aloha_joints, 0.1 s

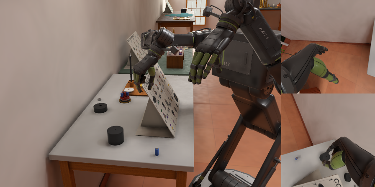R joints 93 30 -77 98 59 -94 70, 552 -103 289, -1 -2 -100, 99 -13 -1, 16, tips 15 24 125, 15 68 126, 6 43 75, -10 40 66, -21 39 59. L joints 88 30 -36 88 51 -115 33, 550 216 435, 0 0 -100, -100 0 0, 96, tips 15 12 123, 21 -106 124, 4 -106 125, -13 -107 122, -28 -104 102. Torso joints 417. Base. Camera 1148 733 708, -52 -76 -40, -82 58 -3
[1.528, 0.516, -0.625, 1.541, 0.895, -2.012, 0.578, 1.00, 0.015, 0.012, 0.123, 0.021, -0.106, 0.124, 0.004, -0.106, 0.125, -0.013, -0.107, 0.122, -0.028, -0.104, 0.102, 1.620, 0.517, -1.342, 1.708, 1.023, -1.642, 1.224, 0.17, 0.015, 0.024, 0.125, 0.015, 0.068, 0.126, 0.006, 0.043, 0.075, -0.010, 0.040, 0.066, -0.021, 0.039, 0.059, 0.417, 0.000, 0.000, 0.000]

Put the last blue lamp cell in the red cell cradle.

[1.527, 0.515, -0.625, 1.542, 0.894, -2.011, 0.578, 1.00, 0.015, 0.012, 0.123, 0.021, -0.106, 0.124, 0.004, -0.106, 0.125, -0.013, -0.107, 0.122, -0.028, -0.104, 0.102, 1.604, 0.345, -1.371, 1.622, 0.960, -1.732, 1.417, 0.17, 0.015, 0.024, 0.125, 0.015, 0.069, 0.126, 0.006, 0.043, 0.075, -0.010, 0.040, 0.066, -0.021, 0.039, 0.059, 0.418, 0.000, 0.000, 0.000]
